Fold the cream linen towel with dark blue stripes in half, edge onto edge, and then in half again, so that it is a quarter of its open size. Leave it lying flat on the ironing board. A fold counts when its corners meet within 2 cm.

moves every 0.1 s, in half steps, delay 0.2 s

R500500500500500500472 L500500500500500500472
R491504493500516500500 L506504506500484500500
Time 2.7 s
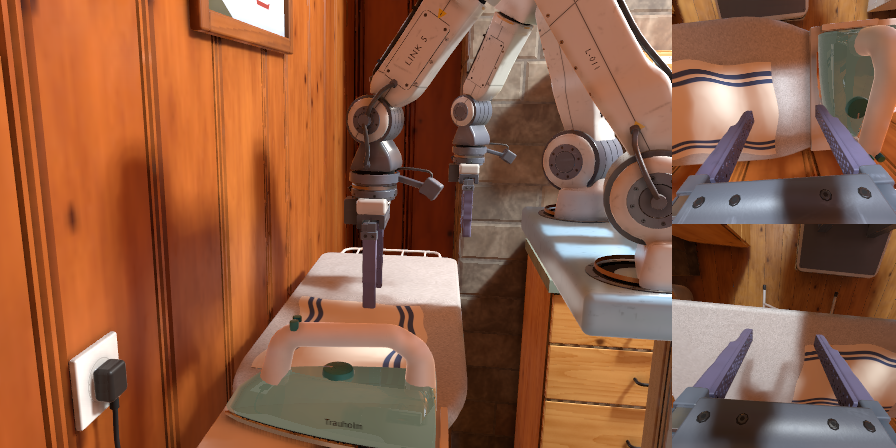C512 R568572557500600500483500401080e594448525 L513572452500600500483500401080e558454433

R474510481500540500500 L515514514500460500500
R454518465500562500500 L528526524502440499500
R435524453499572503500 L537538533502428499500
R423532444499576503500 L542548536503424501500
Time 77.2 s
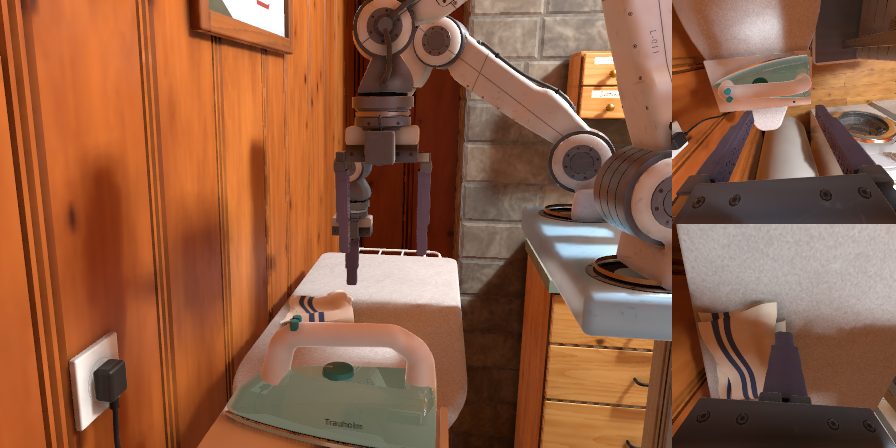C512 R506598549500600500599500484000e548476533 L514546418502600499599498483080e576447418

R422500479
hold
hold
hold
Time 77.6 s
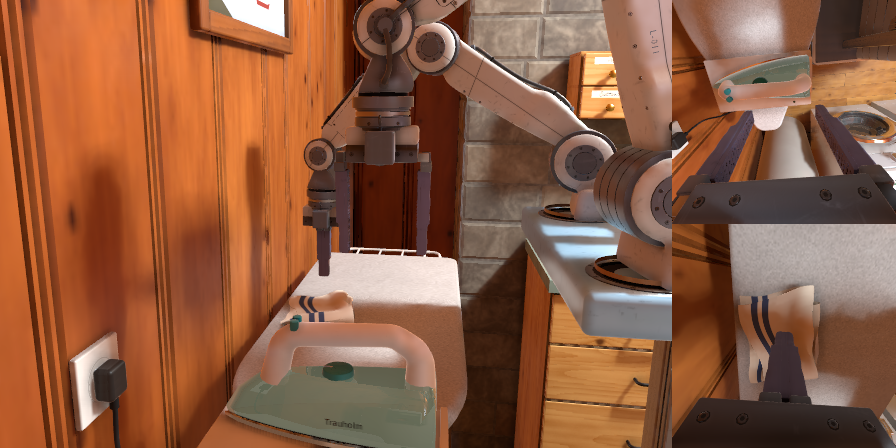C512 R491593545500600500599500484000e543480529 L513546418502600499599498483080e577447418

hold
R474518528
R449538554
R440570566
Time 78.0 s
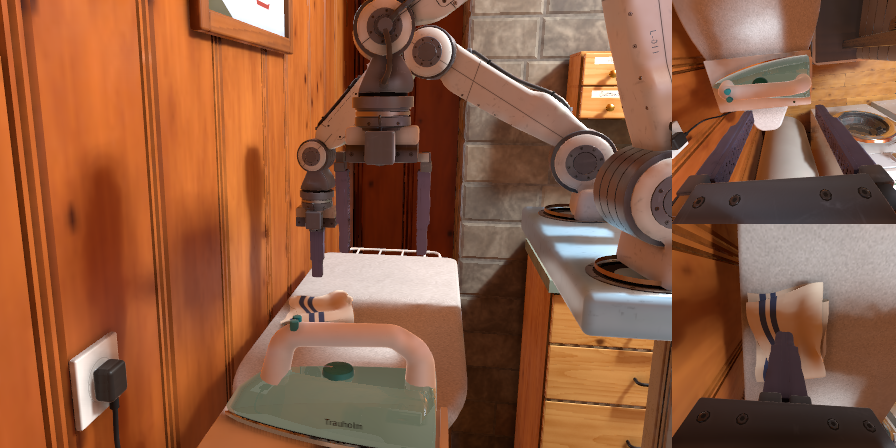C512 R489593544500600500599500484000e542482528 L514546418502600499599498483080e577447418

R450586556
R470576534
R484554516
R494526506
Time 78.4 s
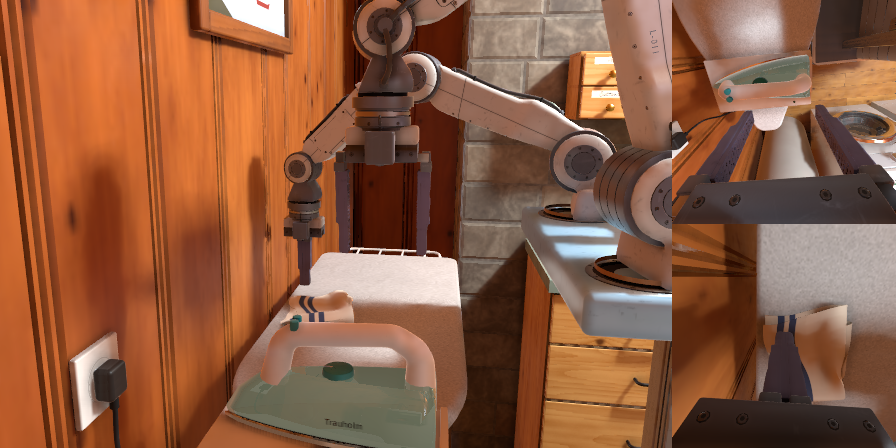C512 R481602553500600500599500484000e536495534 L513546418502600499599498483080e577447418

R499510503
R504504501
R509502497
R513502495
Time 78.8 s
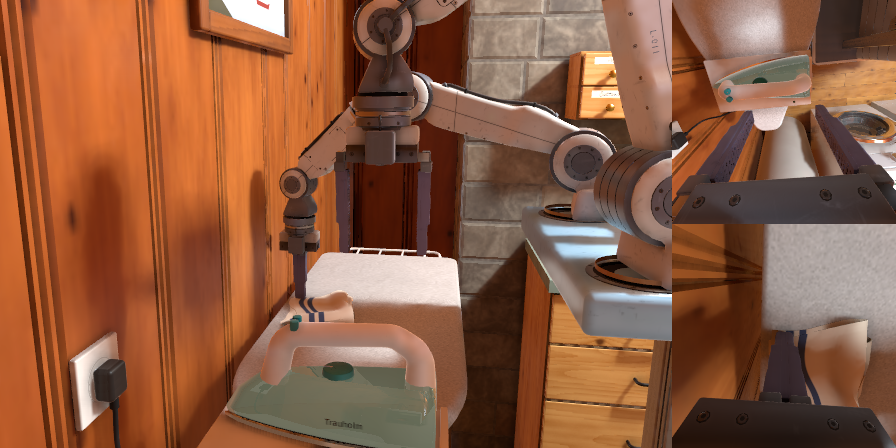C512 R479609555500600500599500484000e534501535 L514546418502600499599498483080e577447418

R517502494
R519502493
R519502493
hold
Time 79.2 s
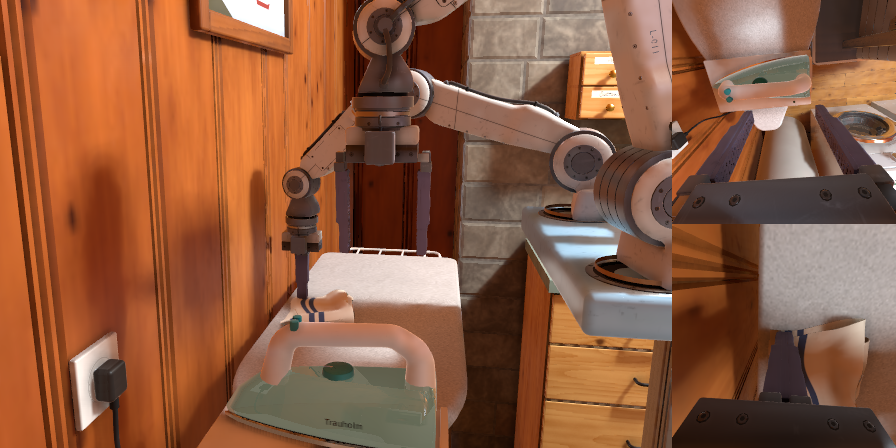C512 R480609555500600500599501484000e534499535 L513546418502600499599498483080e576447418

hold
R504494499
R503480497
R507456491
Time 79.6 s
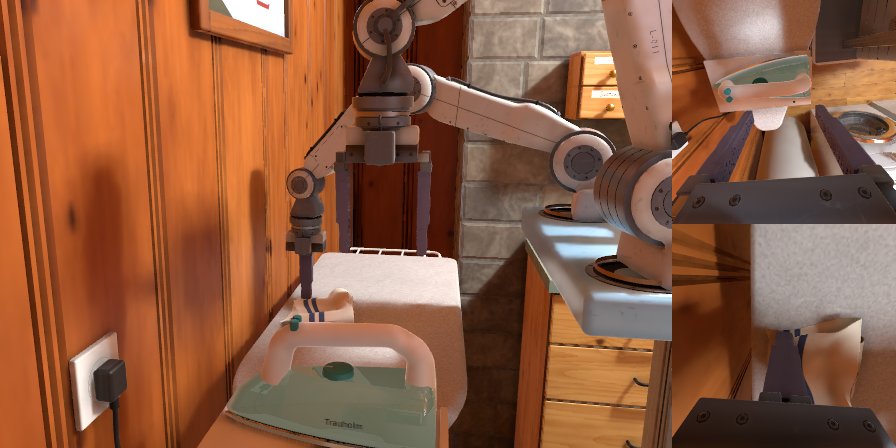C512 R482609554499600500599501484000e535498535 L514546418502600499599498483080e576447418

R512432481
R525418462
R533418448
R529442456
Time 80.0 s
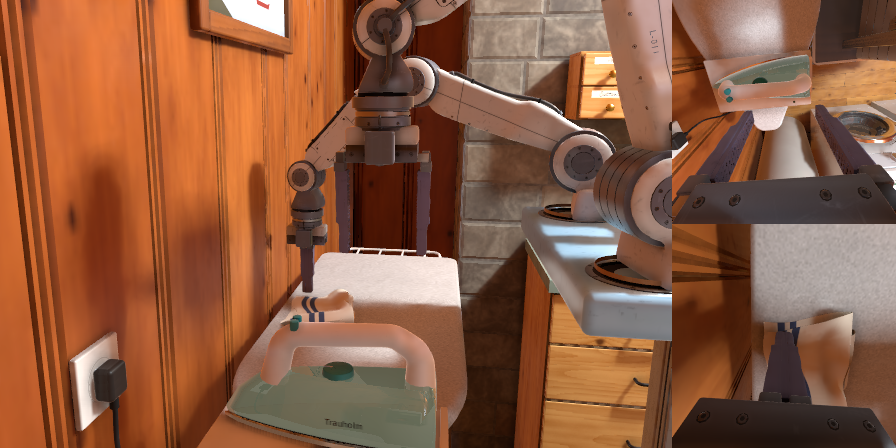C512 R483603553500600500599500484000e537493534 L513546418502600499599498483080e577447418

R519468474
hold
hold
R501500497
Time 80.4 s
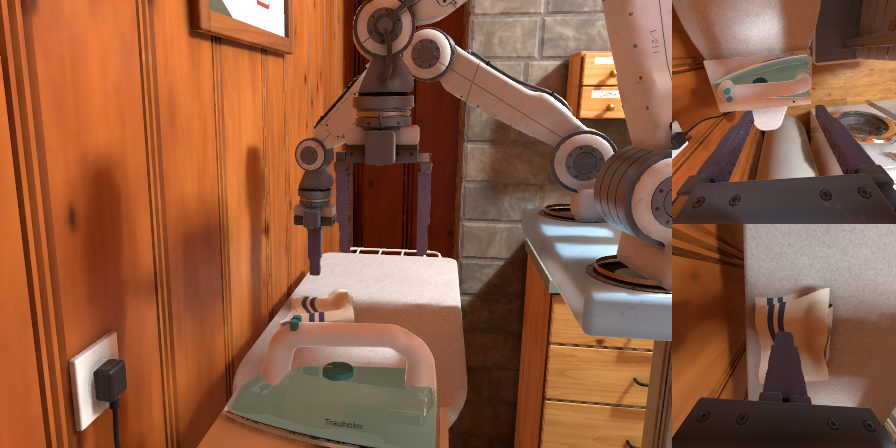C512 R488593546499600500599501484000e542482529 L514546418502600499599498483080e576447418

hold
R490512514
R472534540
R461562556
R461586556
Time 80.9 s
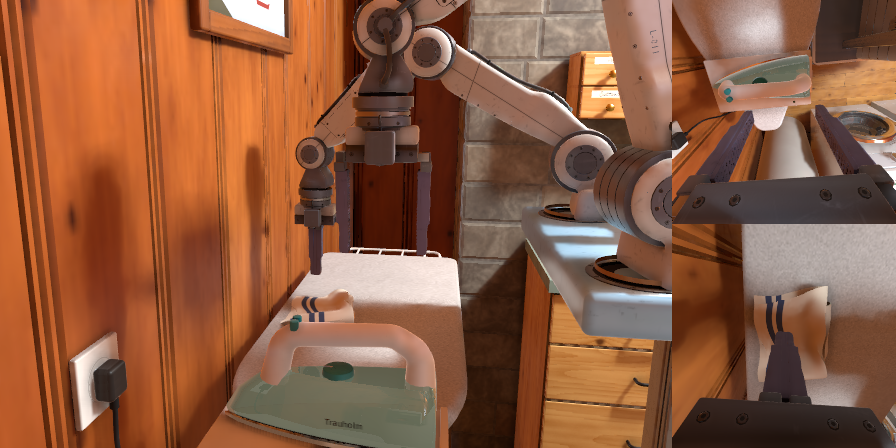C512 R488593546500600500599500484000e542482529 L514546418502600499599498483080e577447418

R472586542
R485566522
R493538511
hold
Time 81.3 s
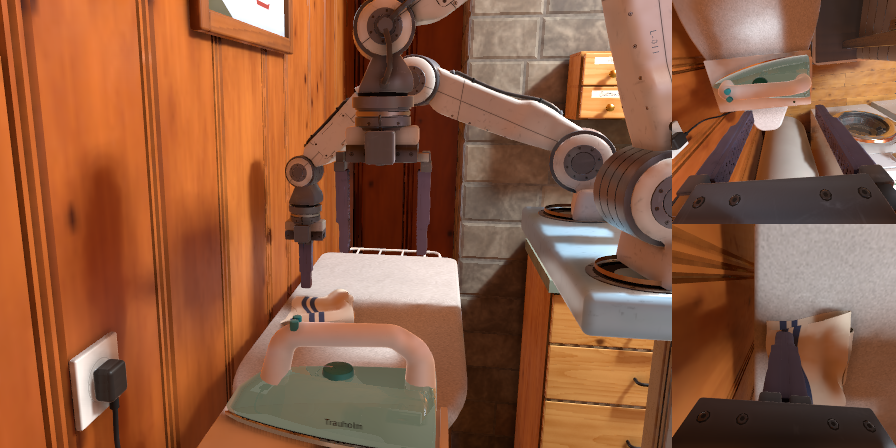C512 R482604554501600500599499484000e536496535 L513546418502600499599498483080e577447418

R499506498
R499502492
R499502485
R500502481
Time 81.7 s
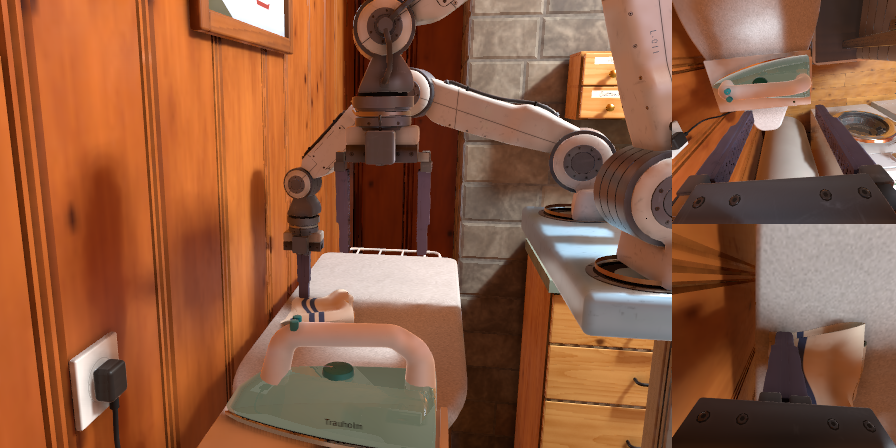C512 R481609556500600500599500484000e535499536 L514546418502600499599498483080e577447418

R502500480
R502500480
R500500483
hold
